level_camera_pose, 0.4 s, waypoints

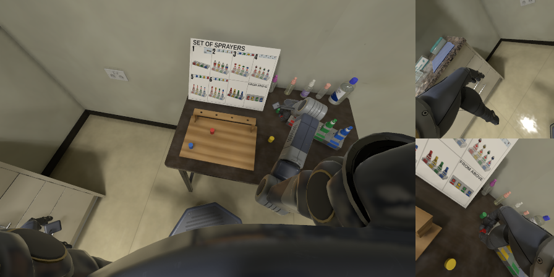R 349 649 462, 0 100 2, 20 -2 98, 4, tips 16 39 123, 23 57 125, 6 59 124, -10 42 57, -22 41 51. L -452 579 -13, 0 100 0, 79 0 -61, 96, tips 15 12 123, 21 -106 124, 4 -106 125, -13 -107 122, -28 -104 102. Base. Camera 743, 0 88 47, 100 0 0
R587662366500600502520498598004t500500500i500500500m500500500r500500500l500500500 L387645247500600500579500439096t500500500i500500500m500500500r500500500l500500500 B500500500

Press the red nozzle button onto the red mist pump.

R606648372501600504521496598000t501518493i498492497m499489496r500501499
